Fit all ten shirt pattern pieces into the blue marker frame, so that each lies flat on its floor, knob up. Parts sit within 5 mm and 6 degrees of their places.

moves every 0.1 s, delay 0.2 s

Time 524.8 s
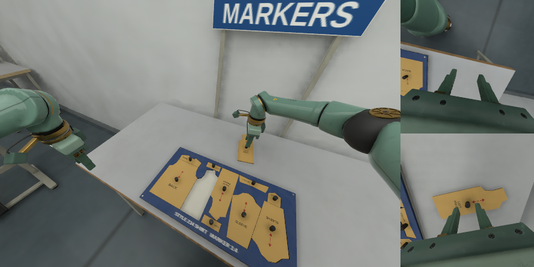C543 R555620359499600500524500597036e585544299 L400594312500600501410499544049e363546252

R502510499500500500496
R501512499
R500512499
R500509500
R500506500
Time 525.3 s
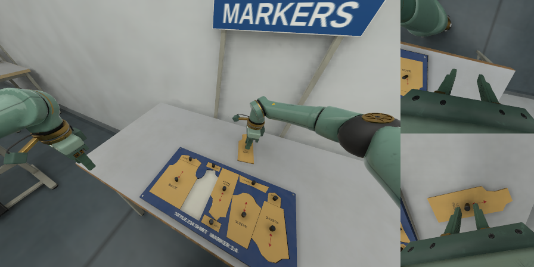C543 R556627359499600500524500597028e584548299 L400594312500600501410499544049e363546252

hold
R500500500500500500497
hold
R500500499500500500475
hold
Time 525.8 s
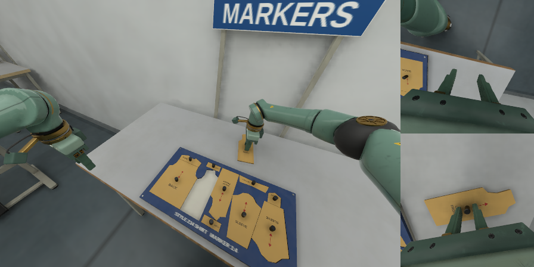C543 R556628359499600500524500597025e583549299 L400594312500600501410499544049e363546252

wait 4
R500498500
R501495500
R501488500
R500481499
R500477499
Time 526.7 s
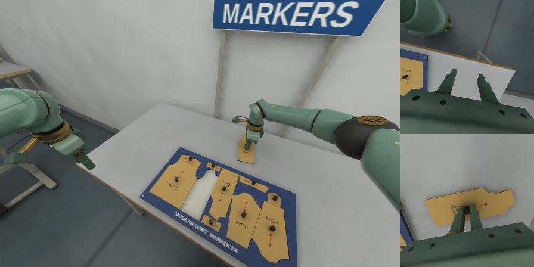C543 R556627359499600500524500597013e584548299 L400594312500600501410499544049e363546252

R500479499
R499485498
R496491495
R491495491500501500500
R486498486500502501500
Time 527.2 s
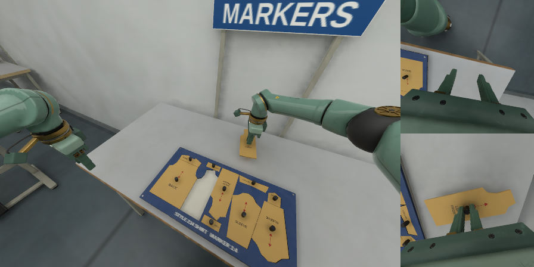C543 R555618358499600500524500597013e587542298 L400594312500600501410499544049e363546252

R481499482500502501500
R477499480500502500500
R475499477500503500500
R474499474499503500500
R474499472499503500500e501503500
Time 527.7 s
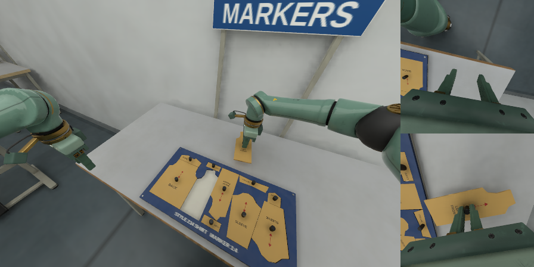C543 R545617350499600501528500596013e589541297 L400594312500600501410499544049e362546252

R474499472500503500500
R474500472500503500500
R474499473499503501500
R474499473499503501500
R474499473500502500500
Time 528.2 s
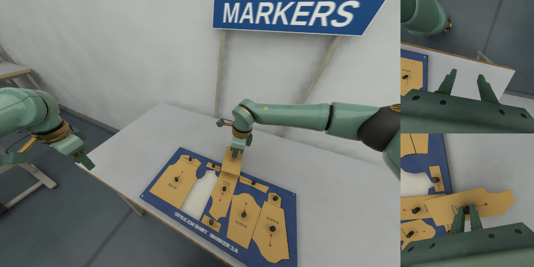C543 R531616334499600501533500594013e588541297 L400593312500600501410499544049e362546252

R474499473500502500500
R474498473500503500500
R474498474500503500500
R473499474499503500500
R473500474499503500500
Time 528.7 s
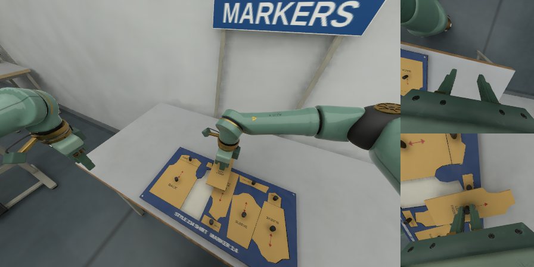C543 R516616320499600501538499592013e582542300 L400593312500600501410499544049e363546252

R474500475500503500500
R477499477500502501500
R480500480500502501500
R485501484
R490502489500501500500
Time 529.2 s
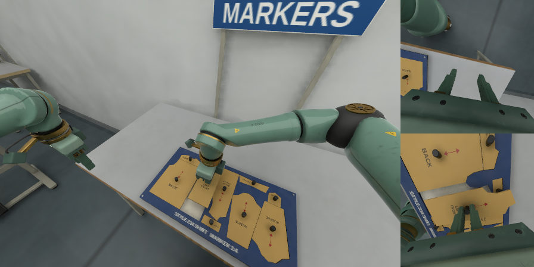C543 R502616306499600500543500590013e572544302 L400593312500600501410499544049e363546252

R495504494
R498507497
R500509499
R500510500
R500509500
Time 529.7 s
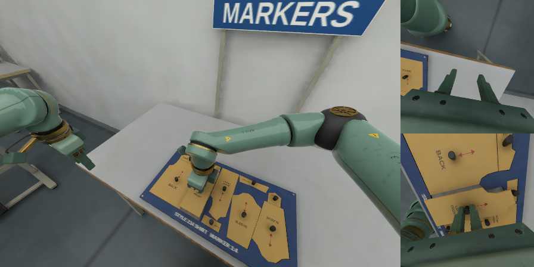C543 R498619302499600500545500590013e569547303 L400593312500600501410499544049e363546252

R500507500
R500505500
hold
hold
hold
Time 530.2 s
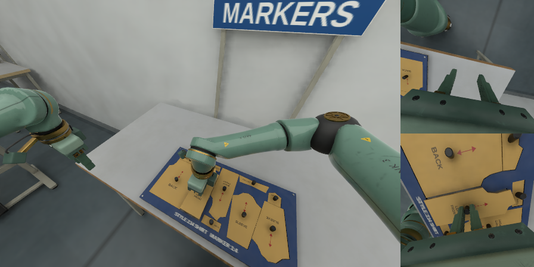C543 R498623302499600500545500590013e568549303 L400593312500600501410499544049e363546252

R500500499
R500501498
R499502498
R499502499
hold
hold
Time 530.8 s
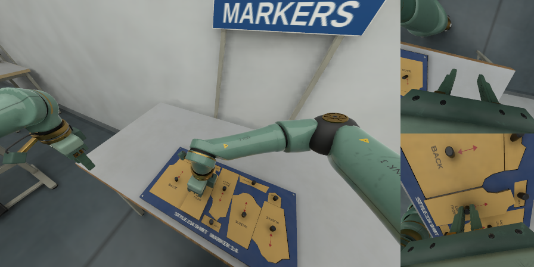C543 R498624302499600500544500590013e568550302 L400593312500600501410499544049e363546252

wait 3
R500501500
R500502500
R500502500
R500502500
R501503500
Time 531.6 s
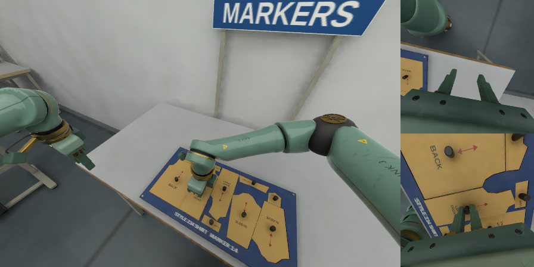C543 R498625302499600500545500590013e568550302 L400593312500600501410499544049e363546252

hold
hold
R500500499
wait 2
R500500500500500500515
R500500500500500500511
hold
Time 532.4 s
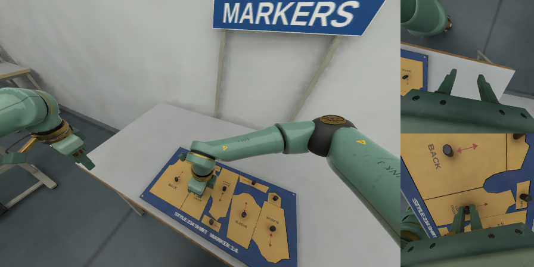C543 R498626302499600500544500590013e568551302 L400593312500600501410499544049e363546252

hold
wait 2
R500497499
R500494499
R500487499
R500481500
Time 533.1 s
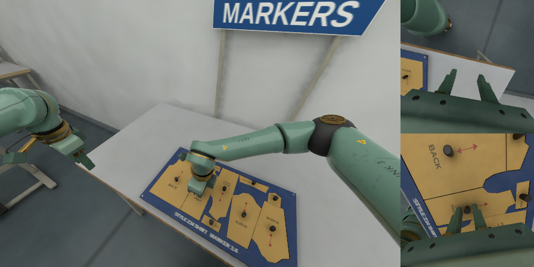C543 R498625302499600500544500590024e568550302 L400593312500600501410499544049e363546252

R501477500
R503474500500499500504
R508473503
R514473506500498500507
R522473508500497500500
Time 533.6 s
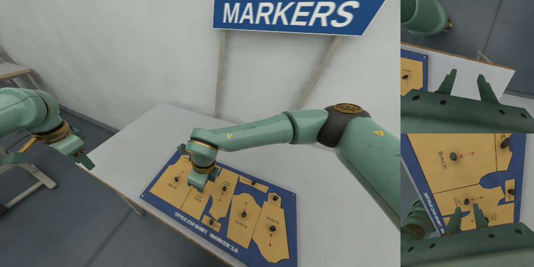C543 R500612303499600501544500590028e571542303 L400593312500600501410499544049e363546252

R531472508499497499508
R536473508499496499500
R538474507500495500508
R541474507500495500500
R542475506500495499508
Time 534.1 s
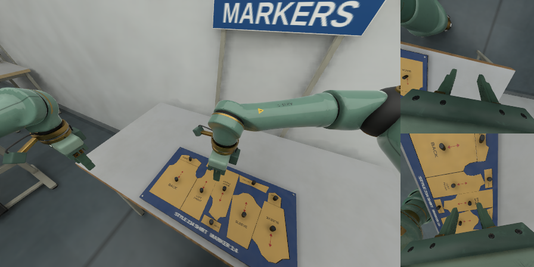C543 R514599307499600500538500593050e583533299 L400593312500600501410499544049e363546252

R542480504500495499500
R542486503500496499509
R542492502499496500500
R542497500499495500508
R541500499500495499500
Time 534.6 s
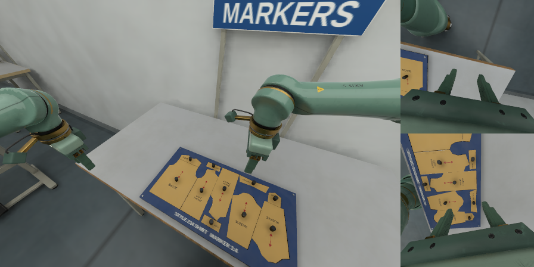C543 R540588310498600500528500596067e607525285 L400593312500600501410499544049e363546252

R541501497500495499508
R542500495500495499500
R543499494500496499508
R543499492500496499500
R542500490500495499508
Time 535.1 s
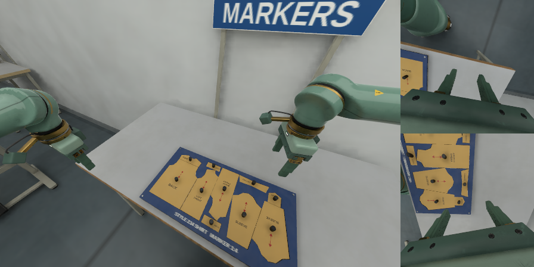C543 R563588308498600500519500598091e622526268 L400593312500600501410499544049e362546252

R541500489500495500500
R541501487499496500507
R538500487500496499500
R533500487500496499503
R526500489499497499500
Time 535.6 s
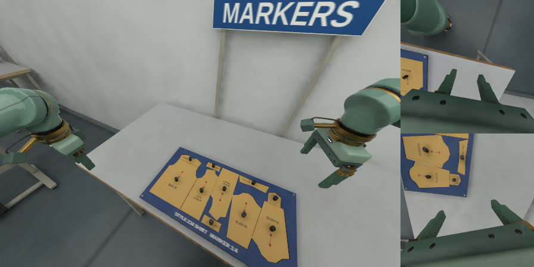C543 R584588303498600500511500599106e630530252 L400593312500600501410499544049e362546252

R519501492499498499500
R511500496
R505499498500500499500
hold
hold
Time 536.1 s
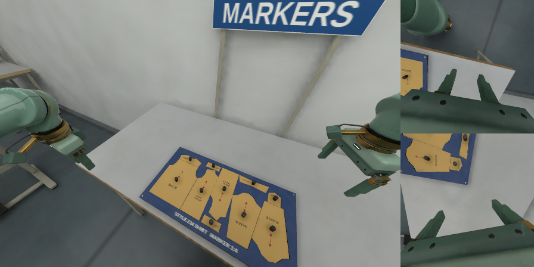C543 R595588298498600500507500600109e634535240 L400593312500600501410499544049e362546252

hold
hold
hold
R500500500
hold
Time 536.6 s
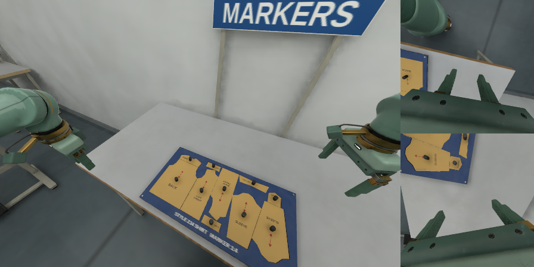C543 R595588298499600500507500600109e634535240 L400593312500600501410499544049e362546252

hold
hold
hold
hold
hold
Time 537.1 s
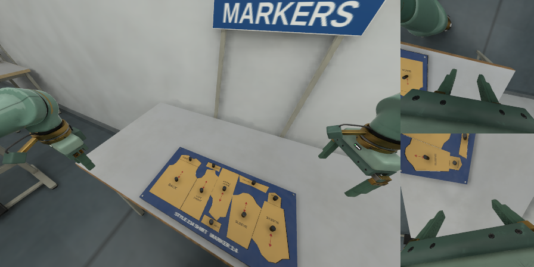C543 R595588298499600500507500600109e634535240 L400593312500600501410499544049e362546252

done
